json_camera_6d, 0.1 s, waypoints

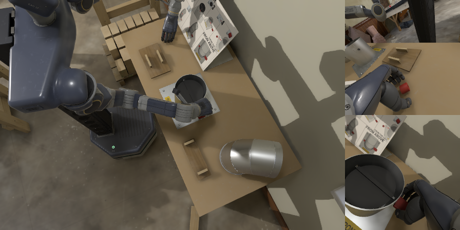R 127 -28 1131, -4 24 97, 85 -50 16, 31, tips 15 23 124, 22 70 125, 4 68 125, -13 65 121, -27 66 109. L -42 -468 1369, -15 26 95, 22 -93 29, 52, tips 15 -13 125, 21 -80 126, 4 -80 125, -13 -80 122, -27 -82 109. Base. Camera 1967, -2 -30 -95
{"right": {"position": [0.127, -0.028, 1.131], "rotation": [-0.523, -0.831, 0.189, 0.851, -0.499, 0.160], "gripper": 0.031, "thumb": [0.015, 0.023, 0.124], "index": [0.022, 0.070, 0.125], "middle": [0.004, 0.068, 0.125], "ring": [-0.013, 0.065, 0.121], "little": [-0.027, 0.066, 0.109]}, "left": {"position": [-0.042, -0.468, 1.369], "rotation": [-0.963, -0.257, -0.084, 0.223, -0.930, 0.293], "gripper": 0.052, "thumb": [0.015, -0.013, 0.125], "index": [0.021, -0.080, 0.126], "middle": [0.004, -0.080, 0.125], "ring": [-0.013, -0.080, 0.122], "little": [-0.027, -0.082, 0.109]}, "base": [0.000, 0.000, 0.000]}

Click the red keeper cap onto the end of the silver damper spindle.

{"right": {"position": [0.126, -0.028, 1.131], "rotation": [-0.535, -0.825, 0.182, 0.844, -0.512, 0.161], "gripper": 0.016, "thumb": [0.016, 0.052, 0.114], "index": [0.021, 0.053, 0.120], "middle": [0.004, 0.060, 0.122], "ring": [-0.013, 0.061, 0.120], "little": [-0.027, 0.065, 0.109]}, "left": {"position": [-0.042, -0.467, 1.371], "rotation": [-0.966, -0.244, -0.086, 0.210, -0.934, 0.289], "gripper": 0.052, "thumb": [0.015, -0.013, 0.125], "index": [0.021, -0.080, 0.126], "middle": [0.004, -0.080, 0.125], "ring": [-0.012, -0.081, 0.122], "little": [-0.027, -0.083, 0.109]}, "base": [0.000, 0.000, 0.000]}
